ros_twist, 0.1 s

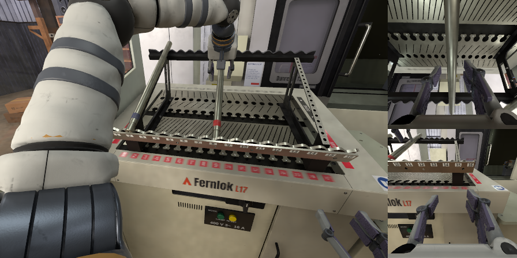R 437 69 900, 71 71 0, 71 -71 0, 62. L 497 529 1132, 47 48 -74, -72 69 -1, 49. Camera 62 75 1233, 51 72 -47, 82 -57 0

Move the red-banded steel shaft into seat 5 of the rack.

right_twist: {linear: {x: 0.000, y: 0.000, z: 0.000}, angular: {x: 0.00, y: 0.00, z: 0.00}}
right_gripper: {position: 0.062}
left_twist: {linear: {x: 0.042, y: 0.045, z: -0.059}, angular: {x: 0.00, y: 0.00, z: 0.00}}
left_gripper: {position: 0.045}
